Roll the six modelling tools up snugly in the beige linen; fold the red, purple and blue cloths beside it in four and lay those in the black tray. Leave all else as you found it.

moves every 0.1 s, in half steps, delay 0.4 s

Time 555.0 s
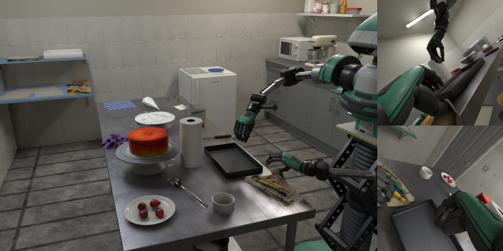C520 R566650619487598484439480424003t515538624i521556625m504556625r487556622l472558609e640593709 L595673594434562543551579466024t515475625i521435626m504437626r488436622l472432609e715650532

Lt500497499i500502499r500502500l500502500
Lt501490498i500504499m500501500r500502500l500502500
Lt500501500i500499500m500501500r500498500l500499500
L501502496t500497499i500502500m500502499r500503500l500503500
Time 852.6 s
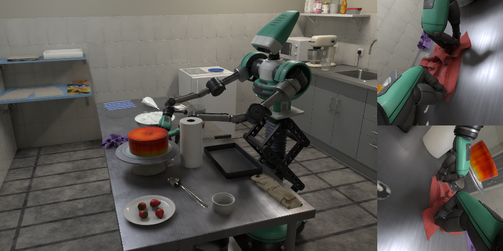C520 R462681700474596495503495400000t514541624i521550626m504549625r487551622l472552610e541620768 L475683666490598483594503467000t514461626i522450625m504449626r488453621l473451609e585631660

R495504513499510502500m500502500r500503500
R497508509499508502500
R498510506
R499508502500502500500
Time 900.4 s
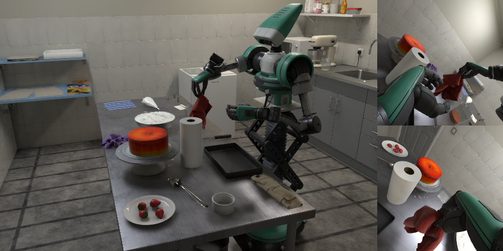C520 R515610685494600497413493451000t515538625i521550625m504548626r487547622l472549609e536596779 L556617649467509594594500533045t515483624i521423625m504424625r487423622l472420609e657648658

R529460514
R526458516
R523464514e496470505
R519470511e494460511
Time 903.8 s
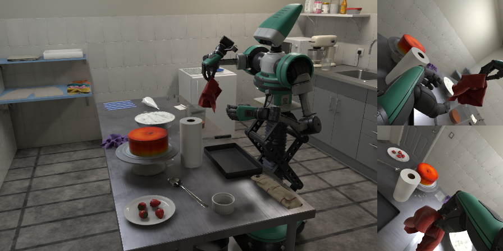C520 R528591692494600497413493451000t515538625i521550625m504548626r487547622l472549609e534583781 L556618650468508594595499532043t515483624i521424625m504424625r487424622l472422609e657648658

L470528536512512502500t500498500m500501500
L468528536512512502500t500494499i500504500m500502500
L468526536512512502500t500501500i500501500
L468526537512512502500t500502500
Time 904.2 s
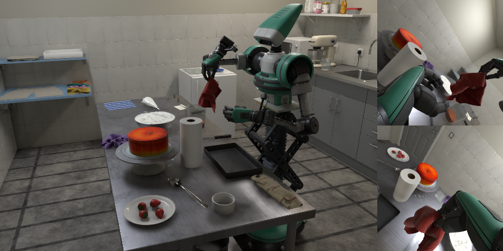C520 R528591692494600497413493451000t515538625i521550625m504548626r487547622l472549609e534583781 L552621654473502596596499527038t515479624i521426625m504425625r487427622l472425609e653650661

L466526537512512502500
L466524537512512502500
L467524535512512502500
L468526536512512502500
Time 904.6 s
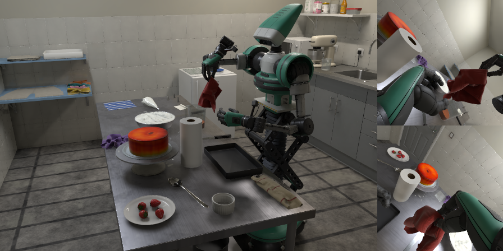C520 R528591692494600497413493451000t515538625i521550625m504548626r487547622l472549609e534583781 L545627662482493598598499518034t515476624i521429625m504427625r487427622l472425609e646651664

L472524531510510501500e474496501
L476518526508508501500e485494488
L483512517506506500500
R502500501 L490510511
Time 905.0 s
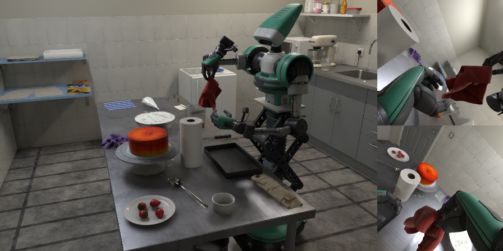C520 R528591692494600497413493451000t515538625i521550625m504548626r487547622l472549609e534583781 L539632670492483598600499508036t515479624i521428625m504428625r487427622l472425609e638652666

L495504507
L499500504500500500500
hold
hold
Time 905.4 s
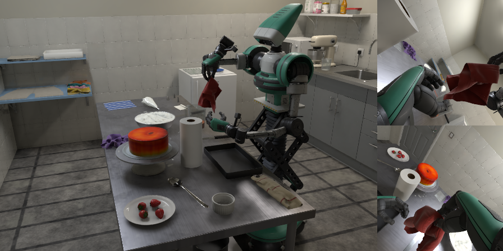C520 R528592692494600497413493451000t515538625i521550625m504548626r487547622l472549609e534583781 L534635674498477597600500502036t515479624i521428625m504428625r487427622l472425609e635651665

hold
L501500504
L500498511
L501496515
L502494520
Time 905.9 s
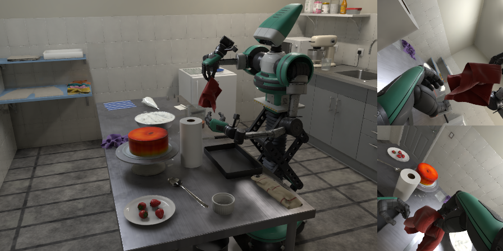C520 R528591692494600497413493451000t515538625i521550625m504548626r487547622l472549609e534583781 L534636675498477597600500502036t515479624i521428625m504428625r487427622l472425609e635651666

L503494522
L502494524e509500503
L500496523e510500495
L501496522499500502500e511498493
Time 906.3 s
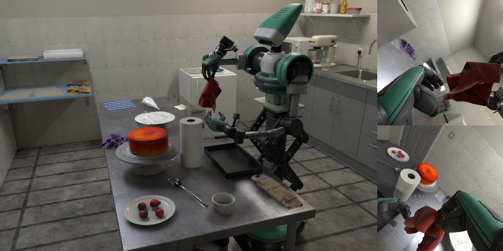C520 R528591692494600497413493451000t515538625i521550625m504548626r487547622l472549609e534583781 L534635677498477597600500502036t515479624i521428625m504428625r487427622l472425609e636652667

L500496517e509500493
L500496513
L501498509
hold
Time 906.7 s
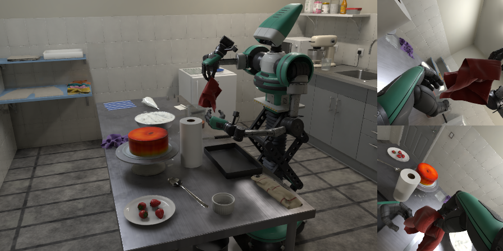C520 R528591692494600497413493451000t515538625i521550625m504548626r487547622l472549609e534583781 L534634682498477597600500502036t515479624i521428625m504428625r487427622l472425609e638652667

hold
hold
L501500504t500496500i500505500m500504500r500506500l500506500
L499498508
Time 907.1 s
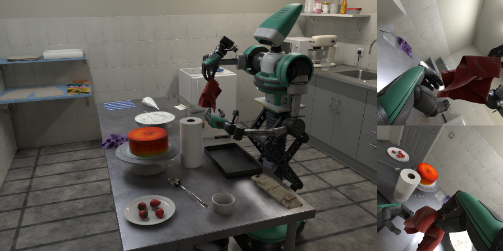C520 R528591692494600497413493451000t515538625i521550625m504548626r487547622l472549609e534583781 L534634685498477597600500502036t515479624i521428625m504428625r487427622l472425609e639652667

Lt500496500i500505500m500504500r500506500l501506500
Lt500496500i500505500m500504500r500506500l501505500
Li500505500m500504500r500506500l500505500
Lt500496500i500505500m500504500r500506500l500505500
Lt500496500i500505500m500505500r500506500l500505500
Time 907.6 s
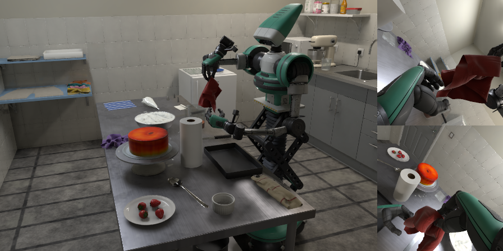C520 R528591692494600497413493451000t515538625i521550625m504548626r487547622l472549609e534583781 L534633686498477597600500502029t515475624i521432625m504431625r487432622l472430609e639652667

Lt500496500i500505500m500504500r500506500l500505500
Lt500496500i500505500m500505500r500506500l500505500
Lt500496500i500505500m500505500r500506500l500505500
Lt500496500i500505500m500505500r500505500l500505500
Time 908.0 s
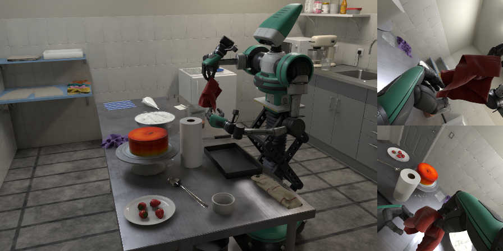C520 R528591692494600497413493451000t515538625i521550625m504548626r487547622l472549609e534583781 L534633686498477597600500502018t515471624i521439625m504437625r487440622l472437609e639652667

Lt500496500i500506500m500505500l500505500
Lt499496500i500506500m500505500r500504499l500505500
Lt499495500i500506499m500505500r500504499l500505500
Lt500495500i500505499m500505500l501504500
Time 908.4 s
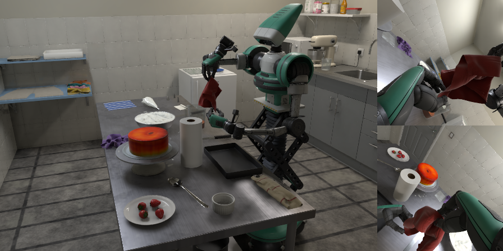C520 R528591692494600497413493451000t515538625i521550625m504548626r487547622l472549609e534583781 L534633686498477597600500502009t516467624i521444626m504442625r487447622l472443609e639652667

Lt500494500m500505500
Lt500493500m500505500
Lt501493498i499504498m500501499
Lt502486495i499508497m500503498
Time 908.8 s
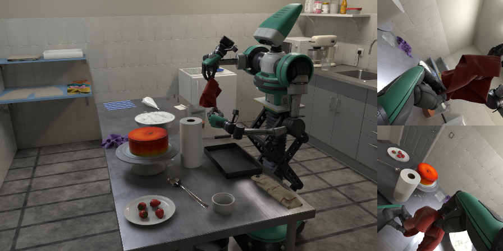C520 R528591692494600497413493451000t515538625i521550625m504548626r487547622l472549609e534583781 L534633686498477597600500502000t515463625i521449626m504448625r487452621l472449609e639652667

Lt503479492i498511496m500505497
Lt503477492i498510496m500506498
hold
Lm501506497
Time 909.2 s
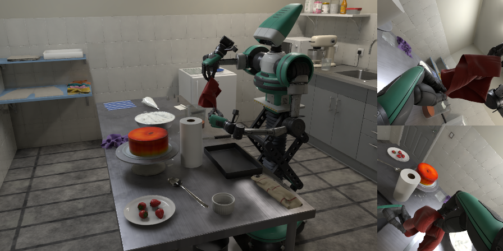C520 R528591692494600497413493451000t515538625i521550625m504548626r487547622l472549609e534583781 L534633686498477597600500502000t514462626i521451625m504451626r487453621l473451609e639652667

hold
hold
Li501511495
hold
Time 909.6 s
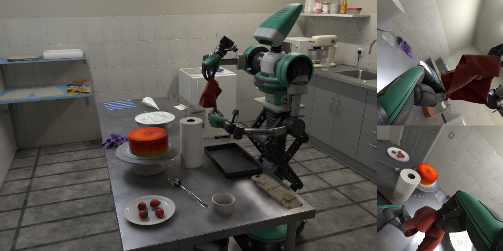C520 R528591692494600497413493451000t515538625i521550625m504548626r487547622l472549609e534583781 L534633686498477597600500502000t512460625i519452625m503451626r487453621l473451609e639652667

hold
hold
hold
hold
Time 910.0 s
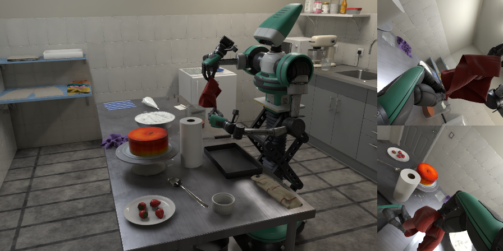C520 R528591692494600497413493451000t515538625i521550625m504548626r487547622l472549609e534583781 L534633686498477597600500502000t513460625i521451625m503451626r487453621l473451609e639652667

hold
hold
hold
hold
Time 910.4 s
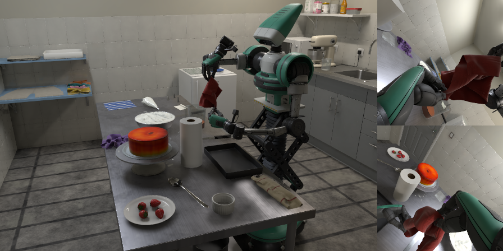C520 R528591692494600497413493451000t515538625i521550625m504548626r487547622l472549609e534583781 L534633686498477597600500502000t514459625i523451625m503451626r487453621l473451609e639652667

hold
hold
hold
hold
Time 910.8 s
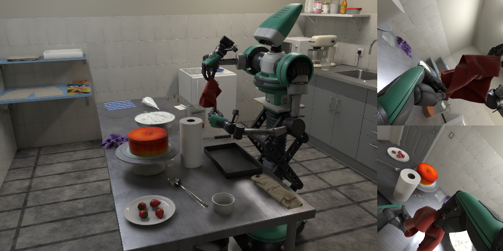C520 R528591692494600497413493451000t515538625i521550625m504548626r487547622l472549609e534583781 L534633686498477597600500502000t514459625i523451625m503451626r487453621l473451609e639652667

hold
hold
R499500504496500499500 L501496498496500499500
R498502506493500495500 L502490494492498499500
R496504511487500493500 L504482489485498499500
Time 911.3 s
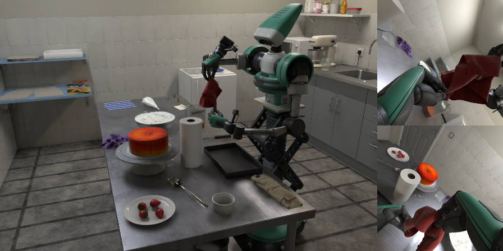C520 R528591692494600497413493451000t515538625i521550625m504548626r487547622l472549609e534583781 L534633686498477597600500502000t514459625i523451625m503451626r487453621l473451609e639652667

R495506515484500490500 L505476485482498498500
R495510520479502486500 L507468481477496498500
R492510523476502485500 L507464479473494499500
R491512525476502485500 L508462477473494499500
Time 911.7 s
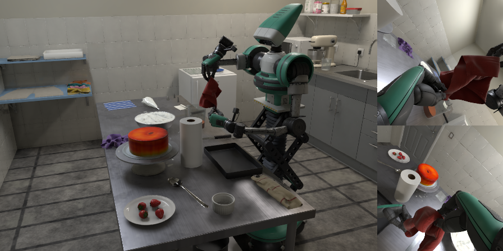C520 R527592693497600492413493452000t515538625i521550625m504548626r487547622l472549609e534585783 L535632685497483598600500503000t514459625i523451625m503451626r487453621l473451609e640651665

R491512525474500484500 L507462479473496497500
R492512523474500484500 L507462479472496496500
R492514523474502484500 L507462479471496498500
R495516521476502483500 L509462480473496499500i496511495
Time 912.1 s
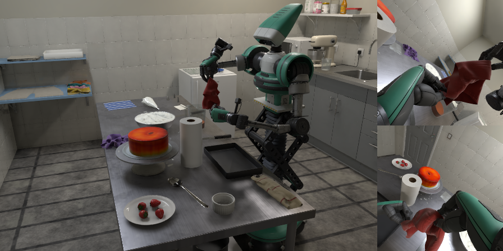C520 R526594698508596474412494454000t515538625i521550625m504548626r487547622l472549609e534593793 L536625680493503600600499507000t514459625i524451625m503451626r487453621l473451609e642648656

R495516520476500485500 L509464482473496499500
R496516518476500485500 L507464487472496496500
R495520515476500485500 L504464495472496496500i499512495
R496522511476502485500 L500462500472496496500
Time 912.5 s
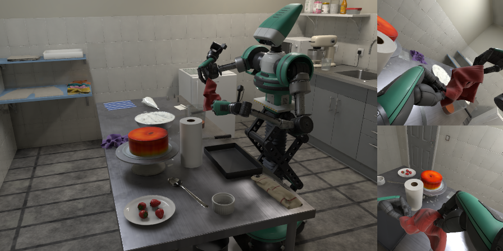C520 R525597701517589458411496455000t515538625i521550625m504548626r487547622l472549609e538603804 L537619676490521597600499510000t514459625i523451625m503451626r487453621l473451609e642643647

R497524508475502487500e530532540 L499462502470496496500
R496522505477502488500 L498462506470498496500
R496524505477500488500 L497464509470498496500
R499524504477500488500 L494464511470498496500
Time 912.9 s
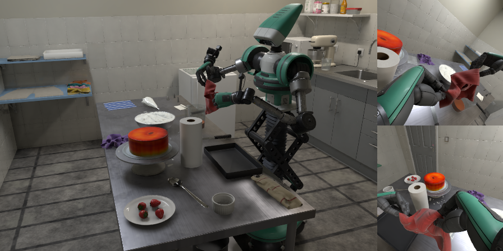C520 R524601704526577441410498457000t515538625i521550625m504548626r487547622l472549609e543611813 L538611674488544589599499514000t514459625i522450625m503451626r487453621l473451609e641636638

R499526504477500488500 L494464511470496496500
R499526504477502488500 L495464509472496496500
R499526504477502488500 L495466509472498496500
R501526504477502488500 L494464511470498496500
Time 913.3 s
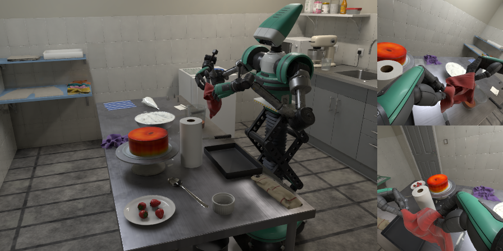C520 R524605704532565431410498457000t515538625i521550625m504548626r487547622l472549609e550617820 L537605675489560579599499515000t514459625i522450626m503451626r487453621l473451609e635628630

R501526504477502488500 L495464509470496494500
R499522504478500490500 L497468508474496495500
R499520502482500491500 L497474508478498496500
R499514502487500493500 L500480506484500498500
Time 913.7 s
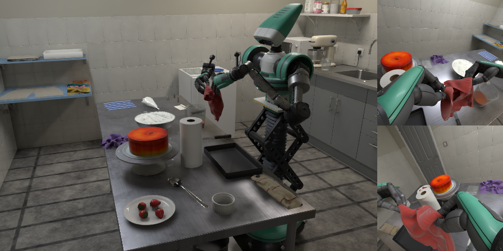C520 R524610705536547420409499458000t515538625i521549625m504548626r487547622l472549609e557623825 L536598677489578562598499518000t514458625i522450626m503451626r487453621l473451609e625618626

R499508502491502495500 L499486504490500499500
hold
hold
R501500498
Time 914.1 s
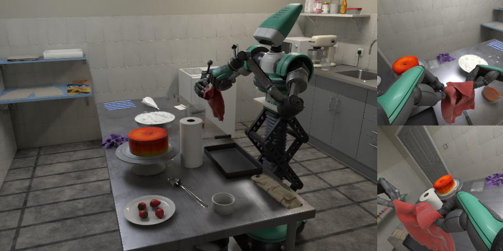C520 R524613705539536415409500458000t515538625i521549625m504548626r487547622l472549609e562627828 L535594677490586550598500519000t514458625i522450626m503451626r487453621l473451609e617611624

hold
hold
hold
hold
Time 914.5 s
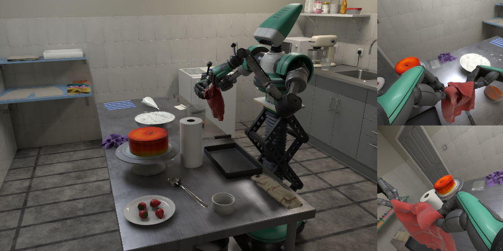C520 R524614705538534414409500459000t515538625i521549625m504548626r487547622l472549609e563627828 L535593678491587549598500519000t514458625i522450626m503451626r487453621l473451609e616610625

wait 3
Rt502522492i499493497m500494497l500501500
Rt501510496i500504500m499504499r499509501l498507501
Rt500490500i500519502m499521502r498522501l497521502
Rt501477499i500528500m500528500r499530501l500528501
Rt501473500i500524499m501521500r501519500
Rt500483499i500515498m501512498r502508498
Rm500506499r502505498l502506498
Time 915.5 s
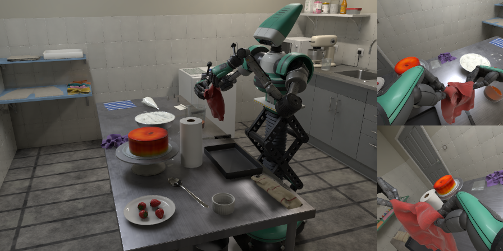C520 R524614705538534414409500459000t514540624i521555627m503555626r486556623l470557611e563628828 L535593678491587549598500519000t514458625i522450626m503451626r487453621l473451609e616610625

Rt500499500
Rr500504500
hold
hold
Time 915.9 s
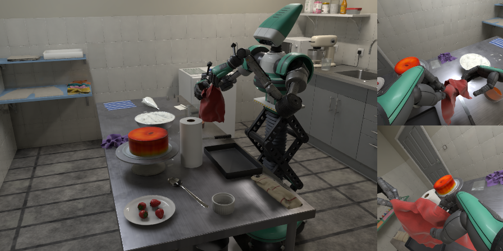C520 R524614705538534414409500459049t515514624i521579625m504578625r487576622l472579610e563628828 L535593678491587549598500519000t514458625i522450626m503451626r487453621l473451609e616610625

hold
hold
hold
hold
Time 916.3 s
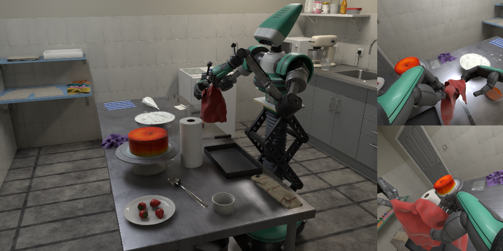C520 R524614705538534414409500459050t515514624i521580625m504579625r487580622l473581609e563628828 L535593678491587549598500519000t514458625i522450626m503451626r487453621l473451609e616610625

hold
hold
hold
hold
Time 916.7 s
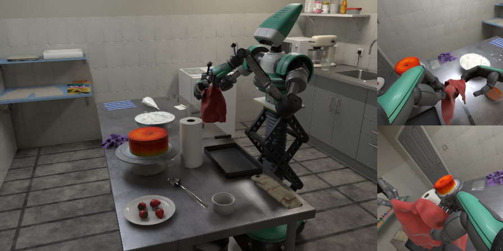C520 R524614705538534414409500459050t515514624i521580625m504579625r487580622l473581609e563628828 L535593678491587549598500519000t514458625i522450626m503451626r487453621l473451609e616610625

hold
hold
hold
R499502504 L502496501498500499500
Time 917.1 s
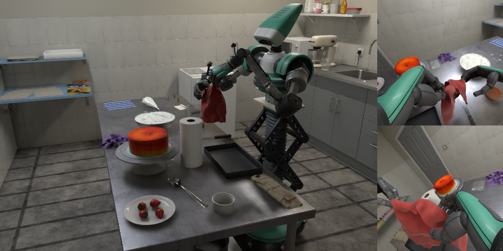C520 R524614705538534414409500459050t515514624i521580625m504579625r487580622l473581609e563628828 L535593678491587549598500519000t514458625i522450626m503451626r487453621l473451609e616610625

R498504506498500499500 L502494501
R496506511496500499500 L500492500496500501500
R497508516494500498500 L500490500494500500500
R495512520492500497500 L499484502492500499500
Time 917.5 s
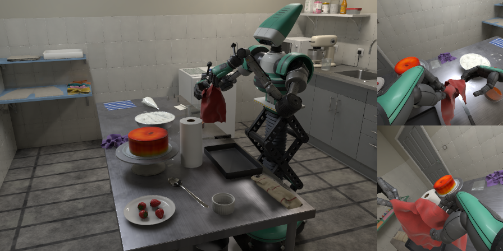C520 R524614705538534414409500459050t515514624i521580625m504579625r487580622l473581609e563627828 L535593678491587549598500519000t514458625i522450626m503451626r487453621l473451609e616610625

R496514522491502497500 L499482502490498499500
R493516525491502497500 L499482502489498496500
R493516525491502495500 L501482503491500497500
R493516525491502495500 L501482503490500499500
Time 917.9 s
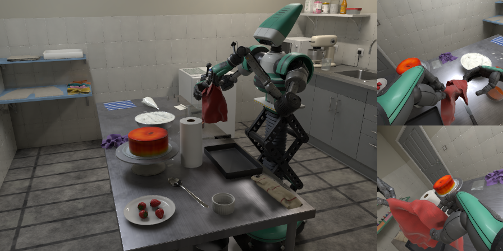C520 R523616708539531413409500459050t515514624i521580625m504579625r487580622l473581609e566627831 L535591678491589545598500519000t514458625i522450626m503451626r487453621l473451609e614608625

R494516523491502497500 L499484502490500499500
R495514521491502497500e516498514 L497484501492500499500
R496512518492502497500 L499486502494500500500
R498508512496500499500 L499490502494500500500
